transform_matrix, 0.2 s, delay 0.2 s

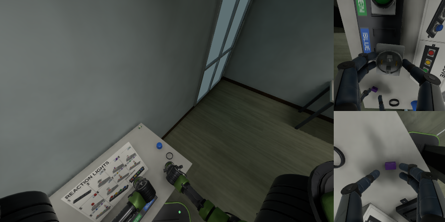R 356 -42 41, 0 0 -100, -98 -22 0, 42, tips 0 -30 146, 12 29 147, -12 29 147. L 261 140 91, -4 1 -100, 75 66 -2, 53, tips 0 35 145, 12 -35 147, -12 -35 146. Base. Camera 109 -4 1025, 66 -4 -75, -6 -100 0
right matrix: 0.218 -0.976 0.001 0.356 -0.976 -0.218 -0.001 -0.042 0.001 -0.001 -1.000 0.041; gripper: 0.042; thumb: 0.000 -0.030 0.146; index: 0.012 0.029 0.147; middle: -0.012 0.029 0.147
left matrix: -0.663 0.748 -0.036 0.261 0.748 0.663 0.014 0.140 0.034 -0.018 -0.999 0.091; gripper: 0.053; thumb: 0.000 0.035 0.145; index: 0.012 -0.035 0.147; middle: -0.012 -0.035 0.146
base: 0.000 0.000 0.000

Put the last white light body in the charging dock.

right matrix: 0.218 -0.976 0.001 0.356 -0.976 -0.218 -0.002 -0.042 0.002 0.000 -1.000 0.041
left matrix: -0.715 0.698 -0.047 0.227 0.698 0.716 0.011 0.153 0.042 -0.025 -0.999 0.048; gripper: 0.038; thumb: 0.000 0.021 0.142; index: 0.012 -0.023 0.145; middle: -0.012 -0.022 0.144
